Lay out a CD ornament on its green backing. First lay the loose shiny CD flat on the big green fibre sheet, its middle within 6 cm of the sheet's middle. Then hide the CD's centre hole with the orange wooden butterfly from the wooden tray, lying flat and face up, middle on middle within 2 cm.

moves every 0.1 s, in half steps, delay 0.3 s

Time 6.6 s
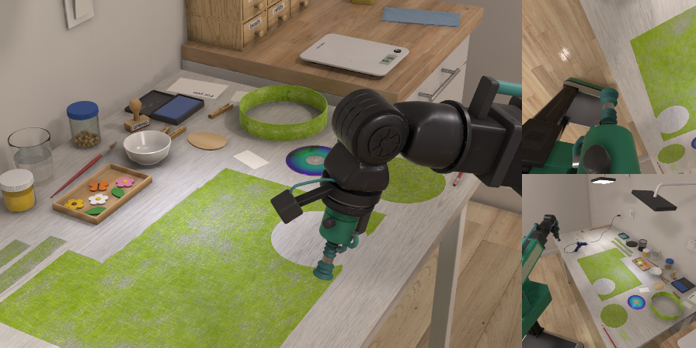C531 R515657454475596491425487565040e550618466

hold
R494502511498502505500
R485506529495506515500
R474514555492512523500
R462520579492518529500
R456524598493522531500
R458524608494522530500
R465524610497522525500
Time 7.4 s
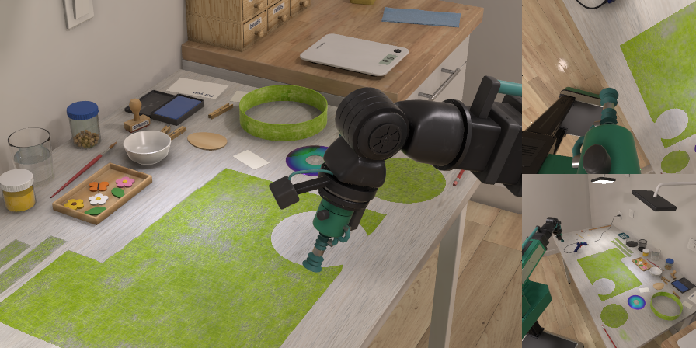C531 R510660464461592489433480572040e552623475

R470524610498522518500
R474526611500522511500
R478526616500524506500
R484526613501522502500
R489526616501522502500
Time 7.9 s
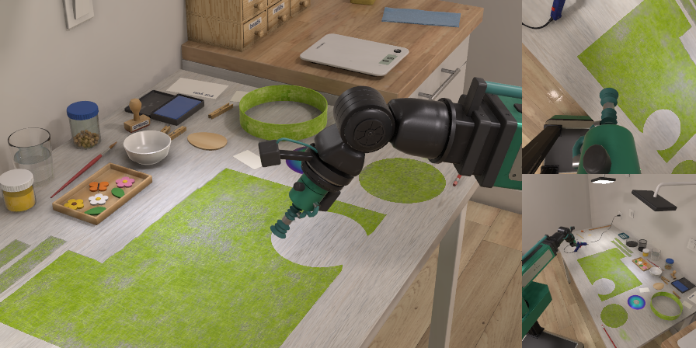C531 R501666492443582496453472584040e553632496

R495528615502522499500
R500528616502524499500
R503526614501522502500
R508528617501522502500
R514528615502522499500
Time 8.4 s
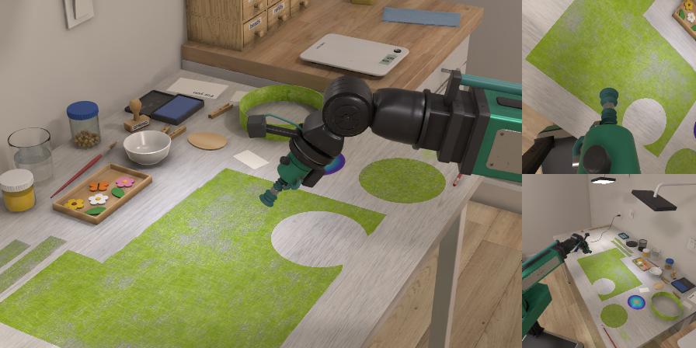C531 R499674525443581509473471592040e551638515

R517528611502522499500
R523528609500522500500
R527528610501522502500
R530530611503522501500
R534532611502522499500
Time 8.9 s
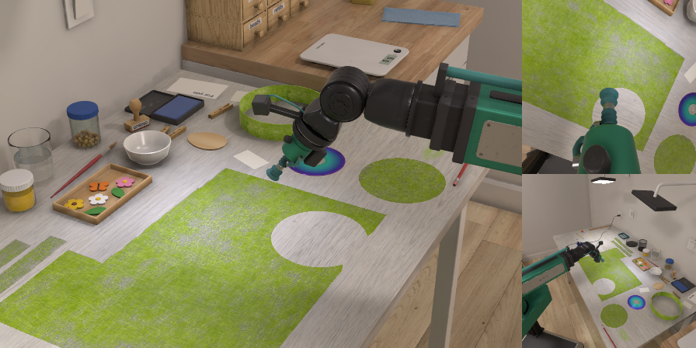C531 R503681552444581518490471595040e553644535

R540532609500522500500
R542532604500520500500
R546534604502520499500
R548534602501520497500
R553536598499522496500
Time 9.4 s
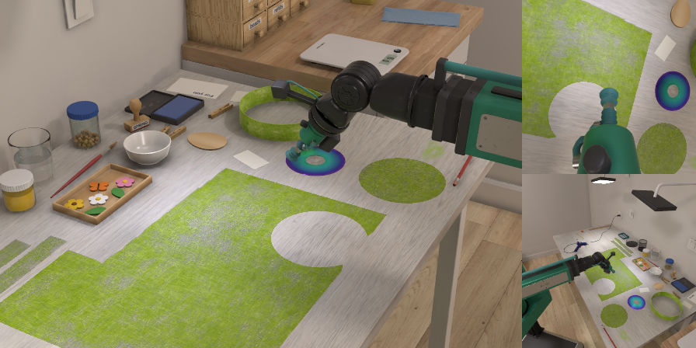C531 R512689581448581529508471595040e559651554

R556540596495520491500
R557544594491520486500
R556544585485518482500
R551542571483516479500
R539532551484512480500
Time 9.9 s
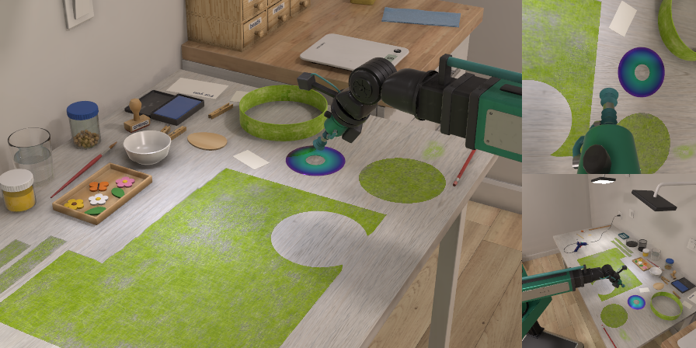C531 R526699606459584534523474594040e565658573

R522520528488508485500
R509510512
hold
hold
R498502501499500498500
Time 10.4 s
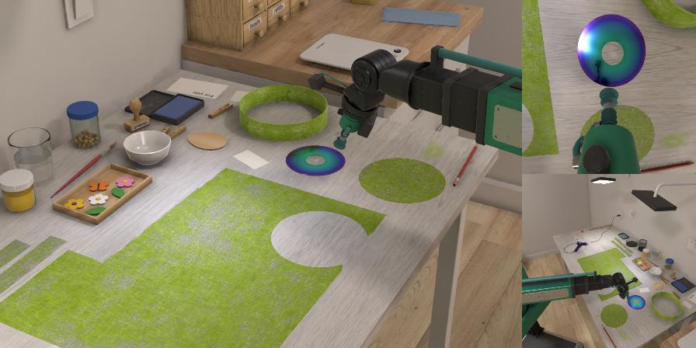C531 R534707618473593527529481594040e565660587

R491514505493500492500
R485528512483500485460
R480544516477498479500
R480552514475498475500
R485546510475500473500
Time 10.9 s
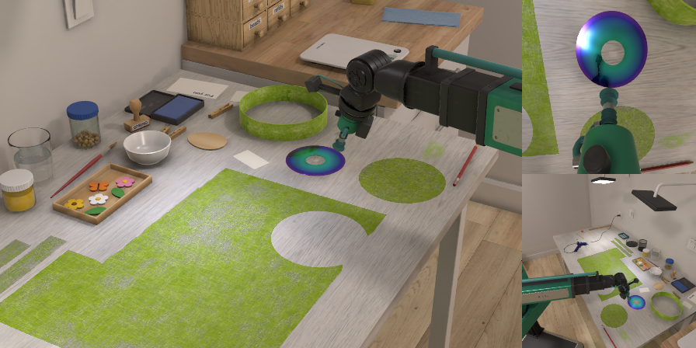C531 R533709619479595522528485595040e561662591

R493534505475500473500
R498526501482500481500
R500518500
R502508499497500499500
R500504500
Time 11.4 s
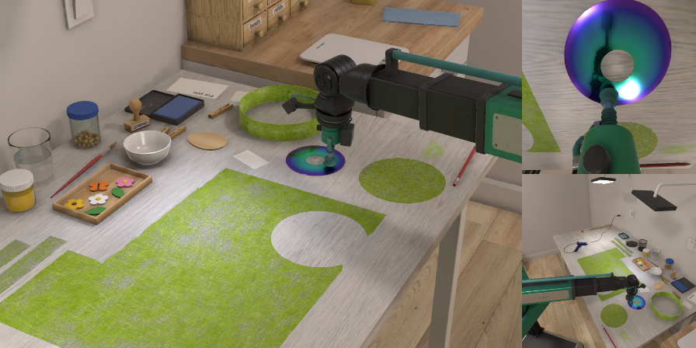C531 R530720621499600501526499597000e548669603

hold
hold
R498490501507500506500
R497476499513500512500
R498454494517500517500
R495442491518498519500
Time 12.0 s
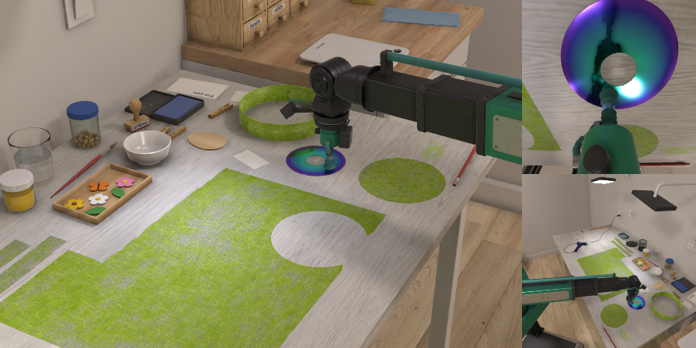C531 R530721621500600500526500597000e548669603

R491446488515496516500
R491458486510496509500
R495478491504498505500
R497490497501500502500
hold
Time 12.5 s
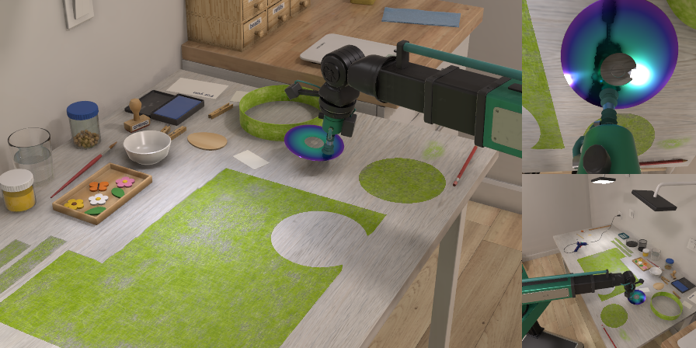C531 R528709619486598513525490596000e553660594

hold
R495486493507498506500
R488470481514496514500
R476462454519492523500
R460464430521488526500
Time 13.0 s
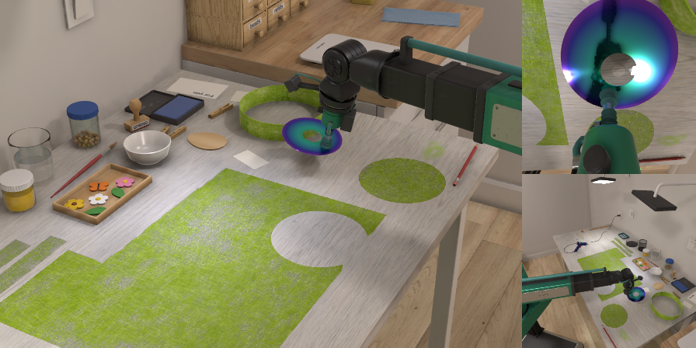C531 R528707618485598515524489596000e553658593

R450470414522484528500
R445478408521482526500
R444488406518480523500
R444492406512480519500
R444496404507480512500
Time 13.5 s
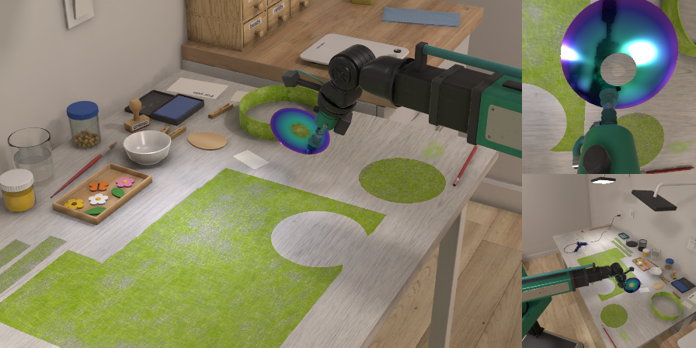C531 R517698600460587530517475595000e556655571

R444498404503480507500
R444502404501480502500
R444506406497480497500
R444508404494480490500
R444512406491480482500
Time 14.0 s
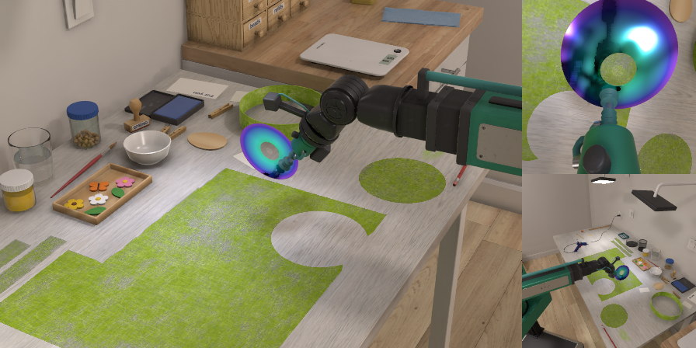C531 R504696578447580528505470595000e550657551

R444516406491482476500
R445522408490482469500
R446532409489482466500
R449544417490484463500
R462556435490488463500
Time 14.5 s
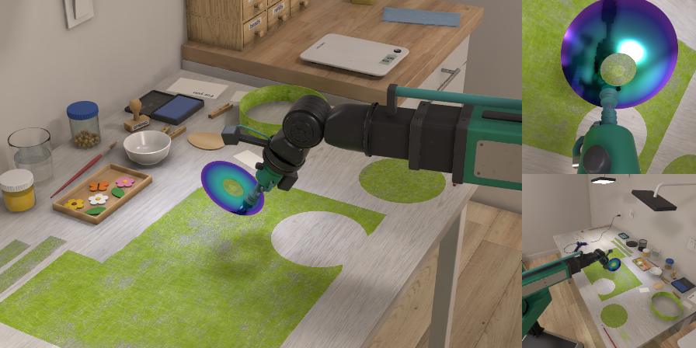C531 R489700553456588515485476596000e532656537

R475564456490492463500
R487558477492496462500
R495546491493498464500
R499532498495500476500
R500522500
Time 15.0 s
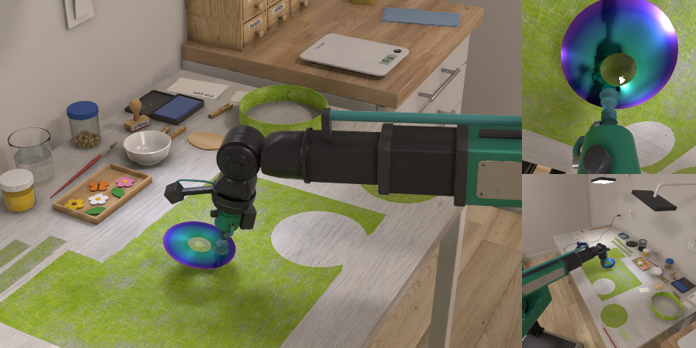C531 R479713536486599503469493595000e508665529

R503516501
R501512502500500500530
R500506500
hold
hold
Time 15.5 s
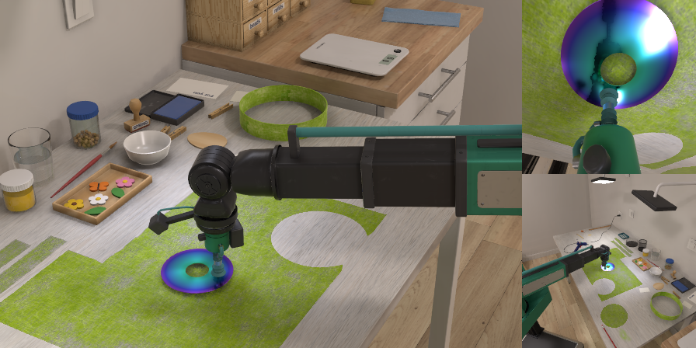C531 R479720535500600500468500595000e503670530

hold
hold
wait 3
R499482503501496508500
R494462507505490518500
R486438518507482525500
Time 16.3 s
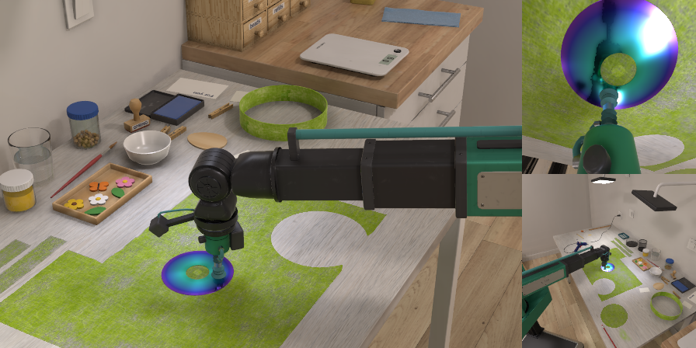C531 R479721535500600500468500595040e503670530

R472426532509478529500
R455426551511476530500
R444438566515474528500
R435454576517476528500
R430466580520476529500
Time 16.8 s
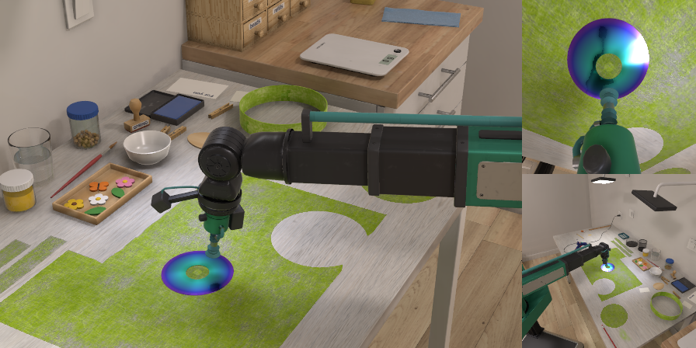C531 R475707540481598504457488589040e508658534

R428476581522478528500
R431484582523478526500
R431490582523478521500
R429492583524478517500
R427496584523480508500
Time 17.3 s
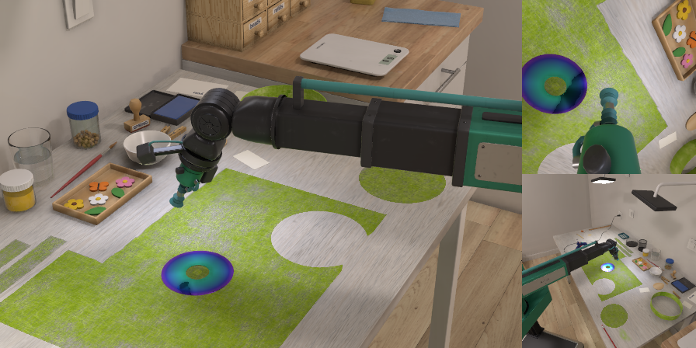C531 R457697560456589513445462574040e502655548

R427500584521480498500
R428506581517480487500
R429510583511478479500
R434518579506478472500
R439526570503478469500
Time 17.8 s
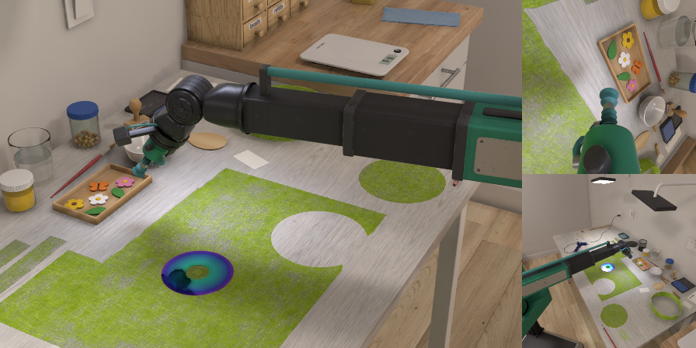C531 R439696582447582520436445553040e485656565

R457532551500482472500
R474532532497488475500
R490520512
R497508503498498494500
hold
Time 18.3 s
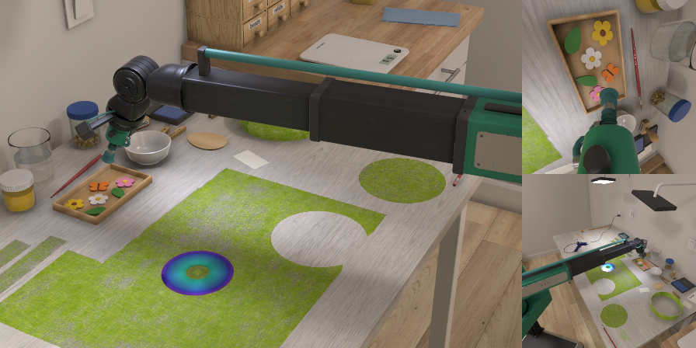C531 R424703600466593514415464538040e463658583

R500500500500500500500
R498502501
R493514503497500493500
R484528508494500483460
R476546511490500474500
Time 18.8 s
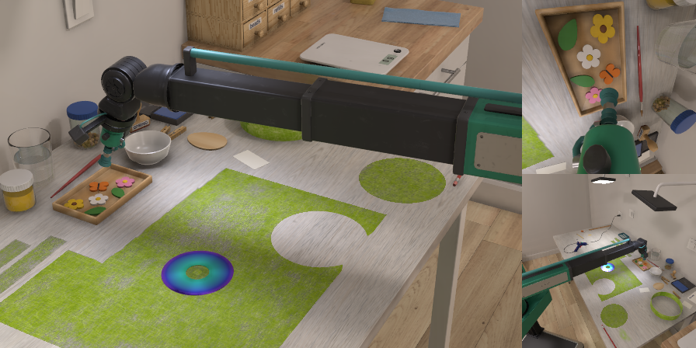C531 R423704600469594513414466537040e461659584

R478554510487502471500
R486548508485502467500
R493536505485500467500
R499524503491498478500
R502516499496500491500
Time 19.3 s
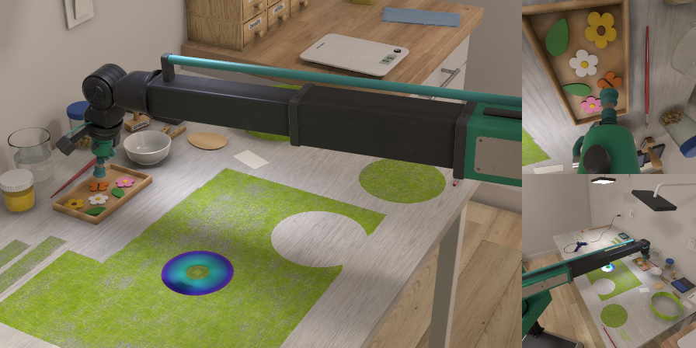C531 R419714602487599506409486540000e446666590

R502508499
hold
R500504500
hold
R500502500501500502500
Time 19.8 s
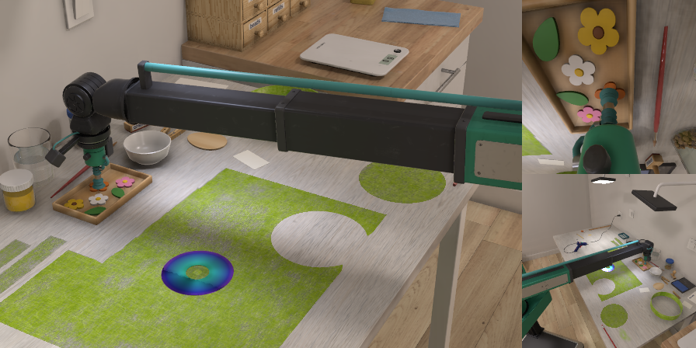C531 R419719603500600500408500540000e441669593

R500490500503500507500
R501474497506500515500
R504454494509500522500
R507442491512498525500
R511446489510498520500
R510458488505500513500
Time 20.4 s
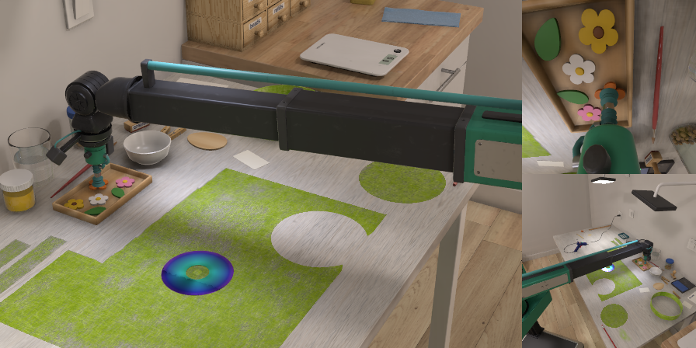C531 R419715602493600503409493540000e446665590

R505478492
hold
R500498500
hold
R502496499
